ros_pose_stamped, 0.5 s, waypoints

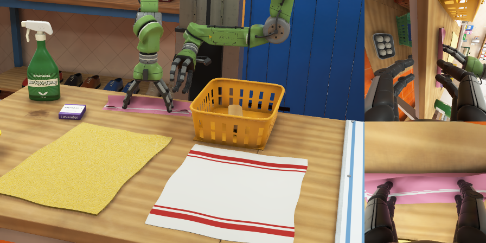R 498 -53 14, 0 0 -100, -14 99 0, 126, tips 19 -74 146, 18 74 147, -18 74 147, -18 -75 147. L 310 -6 33, 85 0 -53, 53 0 85, 45, tips 18 30 146, 18 -31 146, -18 -31 146, -18 31 146. Camera 2175 548 685, -89 -26 -38, -29 96 3
right_pose: {position: {x: 0.4977, y: -0.0528, z: 0.0140}, orientation: {x: -0.071, y: 0.997, z: 0.001, w: 0.002}}
right_gripper: {position: 0.1261}
right_thumb: {thumb_x: 0.0186, thumb_y: -0.0743, thumb_z: 0.1464}
right_index: {index_x: 0.0184, index_y: 0.0744, index_z: 0.1467}
right_middle: {middle_x: -0.0184, middle_y: 0.0745, middle_z: 0.1468}
right_ring: {ring_x: -0.0184, ring_y: -0.0749, ring_z: 0.1466}
left_pose: {position: {x: 0.3098, y: -0.0060, z: 0.0331}, orientation: {x: 0.619, y: 0.619, z: 0.342, w: 0.341}}
left_gripper: {position: 0.0453}
left_thumb: {thumb_x: 0.0184, thumb_y: 0.0305, thumb_z: 0.1463}
left_index: {index_x: 0.0184, index_y: -0.0308, index_z: 0.1461}
left_middle: {middle_x: -0.0184, middle_y: -0.0310, middle_z: 0.1461}
left_ring: {ring_x: -0.0184, ring_y: 0.0308, ring_z: 0.1462}

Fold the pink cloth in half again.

right_pose: {position: {x: 0.4966, y: -0.0439, z: 0.0112}, orientation: {x: -0.326, y: 0.945, z: 0.000, w: 0.001}}
right_thumb: {thumb_x: 0.0185, thumb_y: -0.0742, thumb_z: 0.1465}
right_index: {index_x: 0.0184, index_y: 0.0735, index_z: 0.1471}
right_middle: {middle_x: -0.0184, middle_y: 0.0735, middle_z: 0.1471}
right_ring: {ring_x: -0.0184, ring_y: -0.0735, ring_z: 0.1464}
left_pose: {position: {x: 0.3059, y: -0.0129, z: 0.0125}, orientation: {x: 0.613, y: 0.614, z: 0.353, w: 0.351}}
left_gripper: {position: 0.0458}
left_thumb: {thumb_x: 0.0184, thumb_y: 0.0311, thumb_z: 0.1465}
left_index: {index_x: 0.0184, index_y: -0.0314, index_z: 0.1463}
left_middle: {middle_x: -0.0184, middle_y: -0.0306, middle_z: 0.1463}
left_ring: {ring_x: -0.0184, ring_y: 0.0314, ring_z: 0.1464}
